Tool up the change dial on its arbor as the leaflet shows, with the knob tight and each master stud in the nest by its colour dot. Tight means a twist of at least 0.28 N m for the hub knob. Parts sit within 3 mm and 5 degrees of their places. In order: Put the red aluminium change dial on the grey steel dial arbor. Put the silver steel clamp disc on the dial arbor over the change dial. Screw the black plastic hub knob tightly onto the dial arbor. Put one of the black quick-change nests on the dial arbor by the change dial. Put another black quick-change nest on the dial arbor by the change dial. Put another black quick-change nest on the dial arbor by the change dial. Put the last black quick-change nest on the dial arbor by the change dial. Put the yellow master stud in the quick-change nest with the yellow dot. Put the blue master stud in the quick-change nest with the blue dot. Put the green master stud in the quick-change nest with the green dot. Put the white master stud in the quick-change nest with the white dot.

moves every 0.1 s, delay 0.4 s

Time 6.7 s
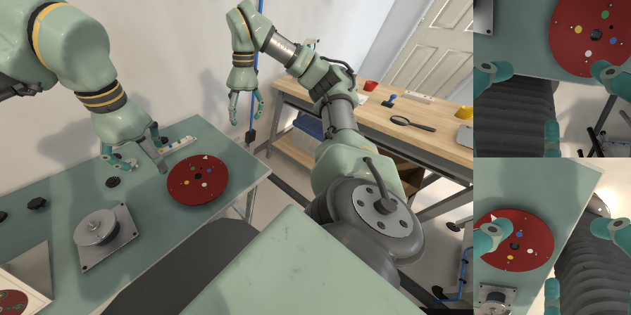C547 R504574369499599486552488415084t500450646i543525647m457525647e564546356 L447570315500600508512492599084t500550647i543475647m457475647e396527264

R492501498500497500500 L504506498501496500500
R484504499499492501500e486500504 L508513499501490499500
R476508499499483502500e481498505 L511521499502480498500
R473512500498474504500e482495504 L512524500504469497500
R471515500497464506500e477494505 L514528499505459495500
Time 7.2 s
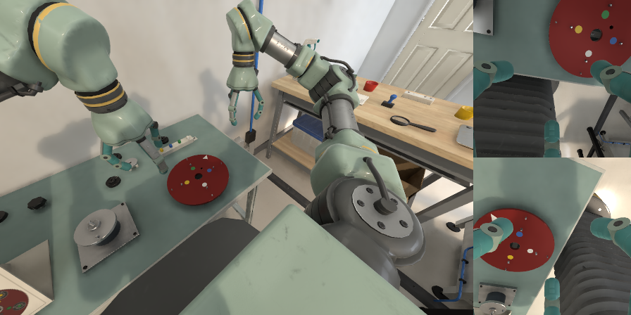C547 R504574369499599486552488415084t500450646i543525647m457525647e564546356 L447570315500600508512492599084t500550647i543475647m457475647e396527264

R469516500496456508500 L517530499506451494500
R468517500495452510500 L518532499506447492500
R467518500495450511500 L518533499506445491500
R467519501495450511500 L517534499506445490500
R466518501496450512500 L517534499506445489500e507538506
